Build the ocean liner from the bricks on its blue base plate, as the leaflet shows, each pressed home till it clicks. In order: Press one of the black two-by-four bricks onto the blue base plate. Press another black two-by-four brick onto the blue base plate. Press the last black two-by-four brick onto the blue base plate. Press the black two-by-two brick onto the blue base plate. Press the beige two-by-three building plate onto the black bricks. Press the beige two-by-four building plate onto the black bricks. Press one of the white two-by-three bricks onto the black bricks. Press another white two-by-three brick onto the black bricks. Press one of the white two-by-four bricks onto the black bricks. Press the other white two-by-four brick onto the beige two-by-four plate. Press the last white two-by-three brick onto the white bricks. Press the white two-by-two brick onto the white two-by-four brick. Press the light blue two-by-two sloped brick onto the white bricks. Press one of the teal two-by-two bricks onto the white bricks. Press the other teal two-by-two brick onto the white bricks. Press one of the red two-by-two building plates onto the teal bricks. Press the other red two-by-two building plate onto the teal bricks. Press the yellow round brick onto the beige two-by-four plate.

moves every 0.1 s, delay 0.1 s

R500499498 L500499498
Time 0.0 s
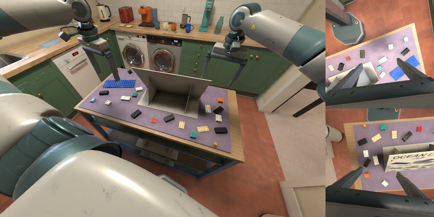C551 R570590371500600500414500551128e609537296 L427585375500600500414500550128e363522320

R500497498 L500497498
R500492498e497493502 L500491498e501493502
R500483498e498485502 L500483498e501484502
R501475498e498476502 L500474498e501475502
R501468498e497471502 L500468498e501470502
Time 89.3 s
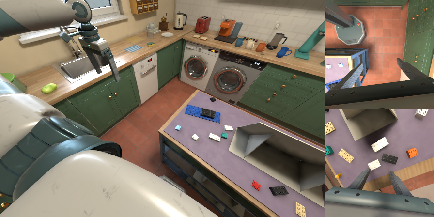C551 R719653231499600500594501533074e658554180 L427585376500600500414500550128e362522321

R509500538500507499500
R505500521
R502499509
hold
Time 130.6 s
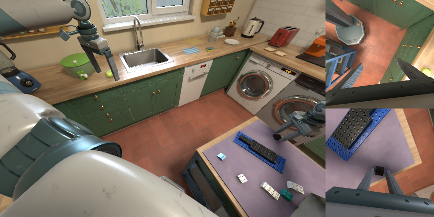C551 R682660326500600500515500599045e650568250 L427584375500600500414500550128e362522320

R499505499
R499502499
hold
hold
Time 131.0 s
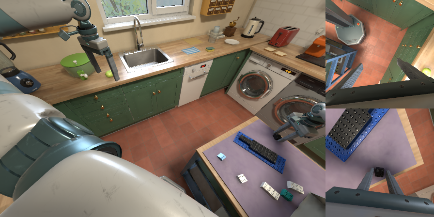C551 R682663326500600500515500599045e649569251 L427584375500600500414500550128e362522320

hold
R500499499500500500460
R500499499500500500460
R500499499500500500469
hold
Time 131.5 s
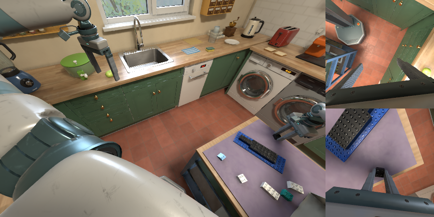C551 R682663326500600500515500599031e649569251 L427584375500600500414500550128e362522320

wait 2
R500490498
R499482497
R496475489500504500500
R491475480500509500500
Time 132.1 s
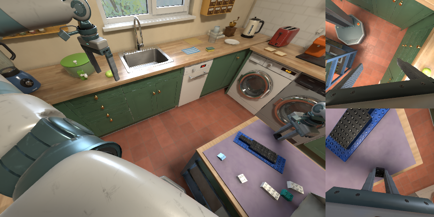C551 R682660326500600500515500599030e650568250 L427584375500600500414500550128e362522320

R487477468500515500500
R483481460500518501500
R481484457500520501500
R480487456500520501500
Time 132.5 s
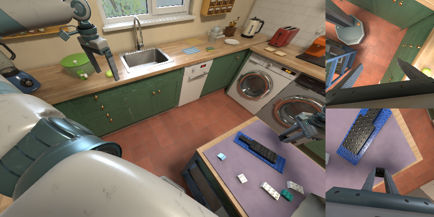C551 R678653318501600500528499596030e655562238 L427584375500600500414500550128e362522320

R477491457500520501500
R473496458500520501500
R471499458500520501500e506494461
R471502460500520501500
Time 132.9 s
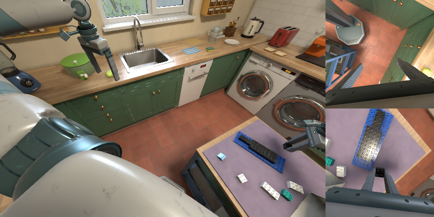C551 R671649303501600501550499587030e660559221 L427584376500600500414500550128e362522320

R474509466500517501500
R477516475500513501500
R484522486
R490521494
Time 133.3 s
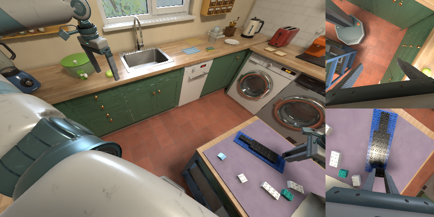C551 R662652292501600501567499574030e661558210 L427584376500600500414500550128e362522320

R495515498
hold
R499501499500500500500
hold
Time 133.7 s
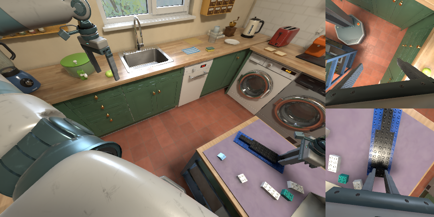C551 R659657290500600500569500573030e660561210 L427584376500600500414500550128e362522320

hold
hold
R500500499
R499501498
R498503497
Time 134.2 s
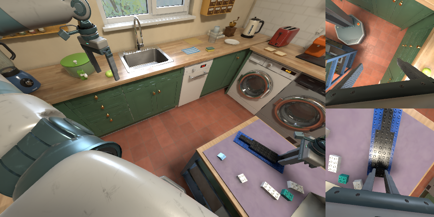C551 R659657290500600500569500573030e661561210 L427584376500600500414500550128e362522320

R498503497
R499503498
R500502499
hold
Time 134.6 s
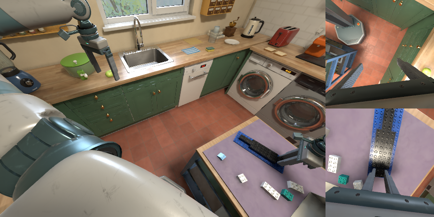C551 R659659290500600500569500573030e661561210 L427584376500600500414500550128e362522320

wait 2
R499500499
R499501499
R498503499
R499504499
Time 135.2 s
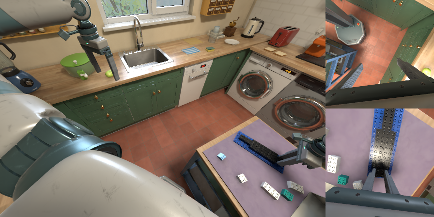C551 R659659290500600500569500573030e660561210 L427584376500600500414500550128e362522320

R499503499
hold
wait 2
R499504499
R499506498
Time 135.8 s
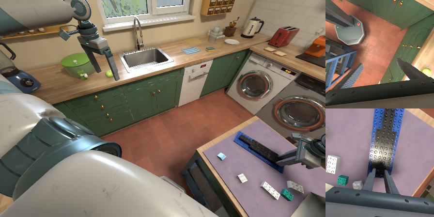C551 R659660290500600500569500572030e661562210 L427584376500600500414500550128e363522320

R500508498
R500510498
R500511498
R500512498
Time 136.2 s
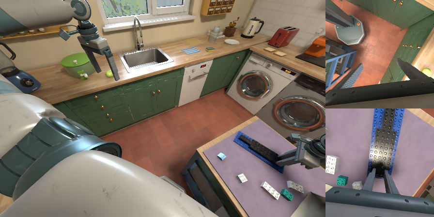C551 R659661290500600500569499573030e661562211 L427584376500600500414500550128e363522321

hold
hold
hold
R500514498
R500516498
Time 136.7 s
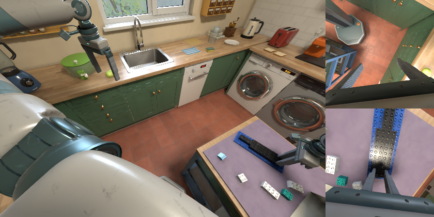C551 R659661291500600501569499573030e661562211 L427584376500600500414500550128e364522321

R500517498
hold
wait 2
R500512497
R500507497
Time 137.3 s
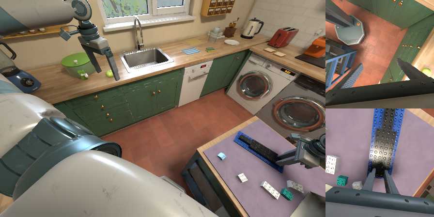C551 R660661291500600501569499573030e662563212 L428584376500600500414500550128e364522322

R500503497
R500500498
R499499498
R499498498
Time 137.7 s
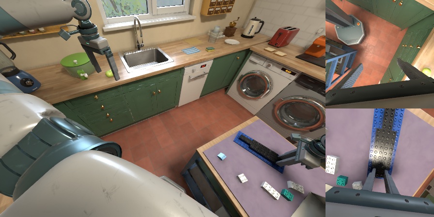C551 R659661290500600500569500572030e661562210 L427584376500600500414500550128e363522321

hold
hold
hold
hold
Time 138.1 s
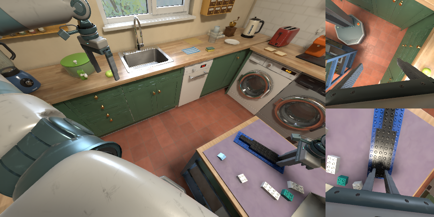C551 R658660289500600500569500573030e660562210 L427584376500600500414500550128e362522320

R500498499
R500497499
hold
hold
hold
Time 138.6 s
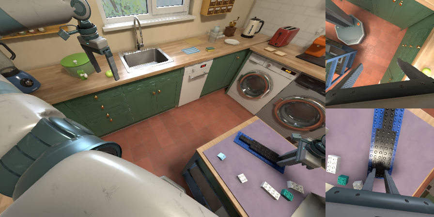C551 R658660289500600500569500573030e660562210 L427584376500600500414500550128e362522320

R500500500
R500502500
hold
hold
hold
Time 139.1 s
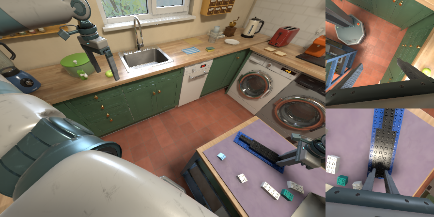C551 R658661290500600500569500573030e660562210 L427584376500600500414500550128e362522320

hold
R500499499500500500515
hold
hold
hold
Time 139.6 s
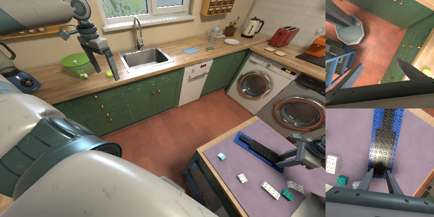C551 R659660290500600500569500573045e660562210 L427584376500600500414500550128e362522320

R500498499
R499495499
R499483498
R500464498e501484495
R500459498
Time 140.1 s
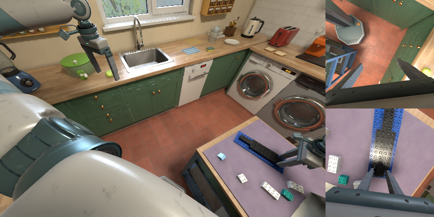C551 R658658290500600500569500573045e660562209 L427584376500600500414500550128e362522320

R500469498
hold
hold
hold
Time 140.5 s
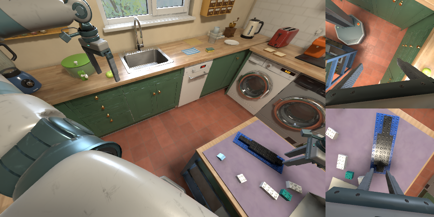C551 R659650289500600501569500573045e661559207 L427586376500600500414500550128e362523321

hold
R500499500
R498499502 B500499498
R496499506500499500500 B499498496
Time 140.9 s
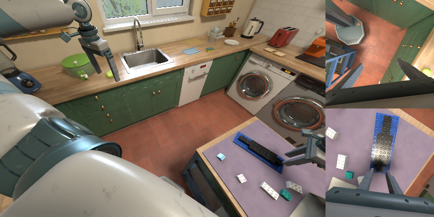C551 R659650289500600500569500573045e661559207 L427586376500600500414500550128e362523320

R495500510 B499497494
R493500513500498500500 B499497492
R491500517500498500500 B499496489
R488499521500497500500 B498495487
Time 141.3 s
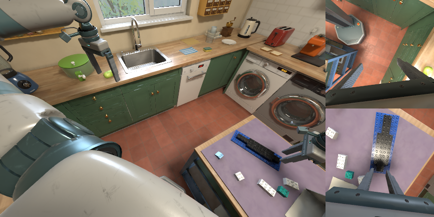C551 R657650293500600500568500574045e661559211 L427586376500600500414500550128e362523320

R487499524500497500500 B497494486
R484499526501496500500 B497493484
R482499528501496500500 B497493482
R481499531501495500500 B497492481
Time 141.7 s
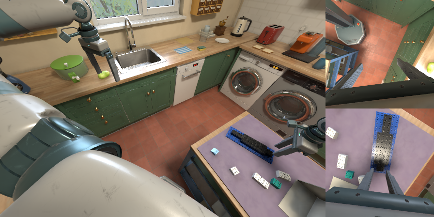C551 R652650302500600500565500576045e660560220 L427586376500600500414500550128e361523320

R479500534500495500500 B497491480
R477499536500494500500 B497491478
R475500537500494500500e489501543 B497491477
R473499538500494500500 B496490476
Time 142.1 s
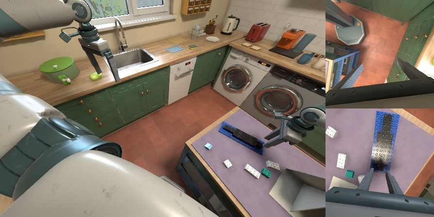C551 R645650313500600500560500580045e657561232 L427586376500600500414500550128e361523319

R471499539501494500500 B496490475
R471499539501494500500 B496490475
R470499539501494500500 B496490475
R468499539500494500500 B496489475
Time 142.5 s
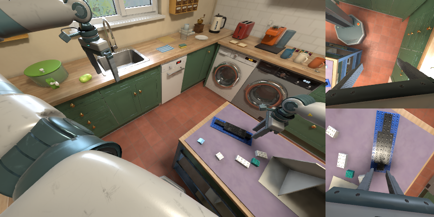C551 R635650327500600500554500584045e653561246 L427586375500600500414500550128e361523320

R468499538500494500500 B496489474
R467499537501494500500 B496489475
R468499536501494500500 B496490475
R467499534501495500500 B496491476
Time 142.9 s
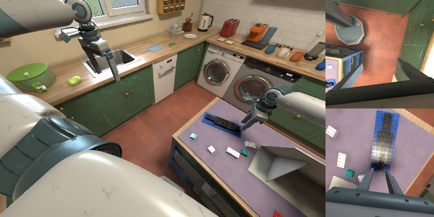C551 R624650340500600500548500588045e646563260 L427586375500600500414500550128e361523319

R468499532500495500500 B496491477
R468499530500495500500 B497491478
R470499528501495500500 B497491479
R472500526501495500500 B497492481
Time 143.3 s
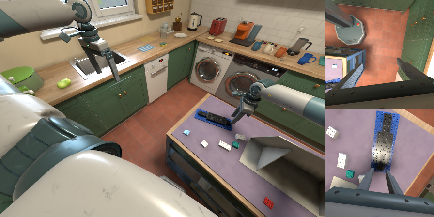C551 R613650352500600500542501591045e638564272 L427586375500600500414500550128e361523319

R474500524501495500500 B497492482
R475499521500496500500 B498493484
R478498519500497500500 B498494485
R481499516500497500500 B498495488
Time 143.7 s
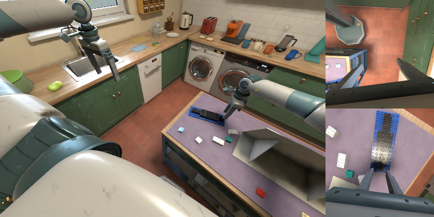C551 R604650360499600500538500593045e630565280 L427586375500600500414500550128e362523320

R484499513501497499500 B498496489
R487499510 B498497492
R490499507501498500500 B499498493
R493499504 B500498496
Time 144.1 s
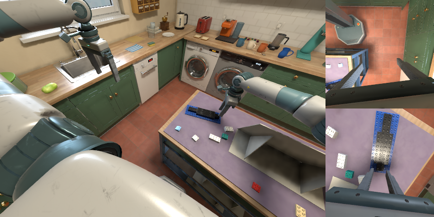C551 R599650365500600500535500594045e624565285 L427586375500600500414500550128e362523320

R496499502
hold
hold
hold
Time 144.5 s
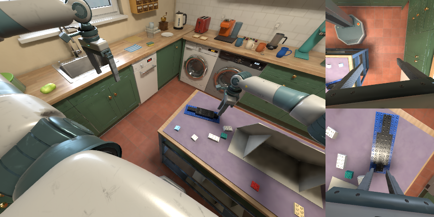C551 R597650366499600500534500594045e623566286 L427586375500600500414500550128e362523320

hold
hold
hold
R494498490500499500500
R485497479500498500500
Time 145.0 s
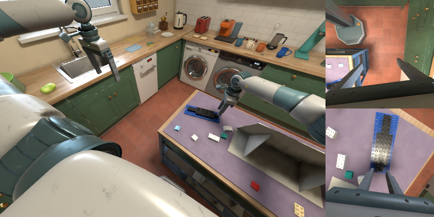C551 R597650366499600500534500594045e623566286 L427586375500600500414500550128e362523320

R474496465500496500500
R467495454500495500500
R463496447499495500500
R462498445499495500500
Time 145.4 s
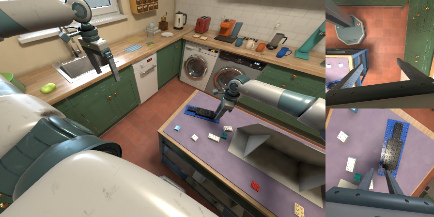C551 R589649355500600501530499596045e628565282 L427586375500600500414500550128e362523320

R462500445499494500500
R462500445499494500500
R463500445499494501500
R464500444499494501500
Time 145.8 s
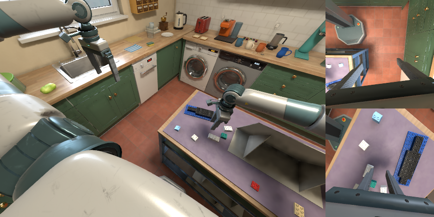C551 R576649337501600501523499597045e633564277 L427586375500600500414500550128e362523320

R471501443499492501500e506502492
R481501442499491500500
R500502442499488500500
R516504441499486501500
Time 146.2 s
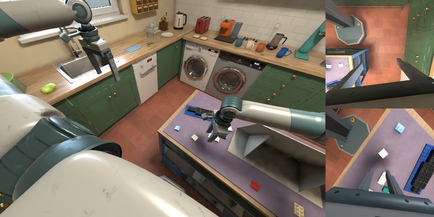C551 R567650318501600501514499599045e636565273 L427586375500600500414500550128e363523320

R529505441499485501500
R534505440499484501500
R536504444500484500500e531494445
R538503448500483500500
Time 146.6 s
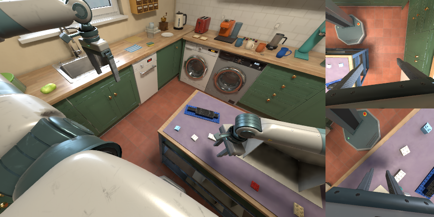C551 R576652298500600500496500600045e646566259 L427586375500600500414500550128e362523320

R542502453499483500500
R546503455499483500500
R549502456499483500500
R551501457500483500500
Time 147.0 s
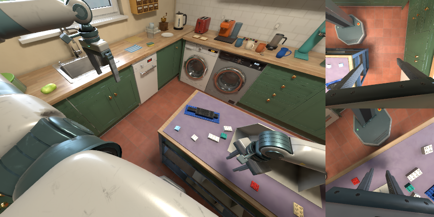C551 R590653283500600500476500597045e656563238 L427587376500600500414500550128e362523320

R551500458500483499500e513485428
R551500459500483499500
R551501460500483499500
R552501461499483500500
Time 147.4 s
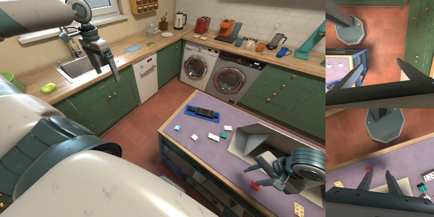C551 R607652269500600501457499590045e661558212 L427585376500600500414500550128e362523321

R553502461499482500500
R554502462499482500500
R554502463500482499500e488494440
R554502464500482499500
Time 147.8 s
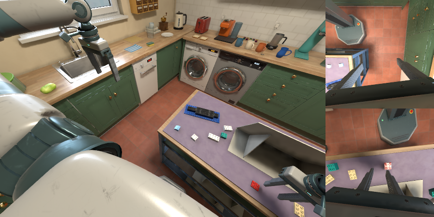C551 R625653257499600500439500579045e659556187 L427585376500600500414500550128e362523321

R555503465500482499500
R554504467500483499500
R546504472500485499500
R535503478500489499500
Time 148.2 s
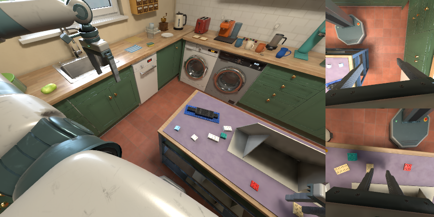C551 R644655245499600500424499565045e655555169 L427586376500600500414500550128e362523321

R521502487
R510500494500497500500
hold
hold
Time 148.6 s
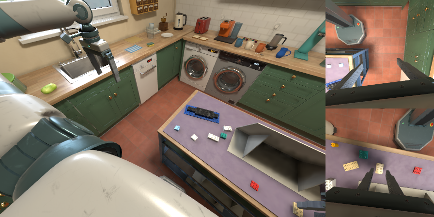C551 R651656241499600500419499559045e652555163 L427586376500600500414500550128e362523321

R499499499
hold
hold
R500505500500500499496e501508502
R501510500
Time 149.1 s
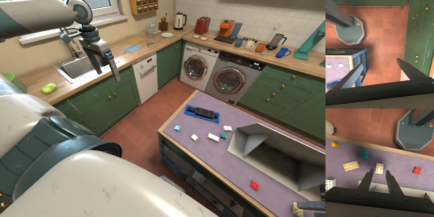C551 R651656241499600500419500559045e652555163 L427586376500600500414500550128e362523321

R501516500
R501517500
R500517499
R500514499
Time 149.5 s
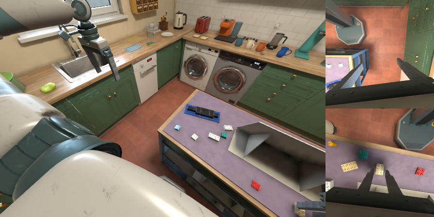C551 R652659241500600500419500559041e653555164 L427584376500600500414500550128e363522321

R499509499
R499505499
hold
hold
